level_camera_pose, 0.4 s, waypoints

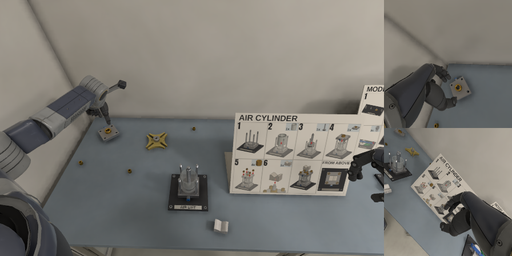R 378 377 199, 0 100 0, -26 0 97, 34, tips 15 22 125, 23 71 125, 6 71 125, -10 41 66, -21 39 60. L -374 544 602, 0 100 0, 66 0 -75, 50, tips 15 -15 124, 23 -80 125, 7 -79 125, -10 -41 66, -22 -39 59. Base. Head 15 45. Camera 667, 0 71 70, 100 0 0
R594594300500600500474500597034t500500500i500500500m500500500r500500500l500500500 L406636401500600500566500425050t500500500i500500500m500500500r500500500l500500500 B500500500 E500500

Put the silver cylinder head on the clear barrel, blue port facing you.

Rr500500499 L401651404498600501590502457050l501500499 E500499
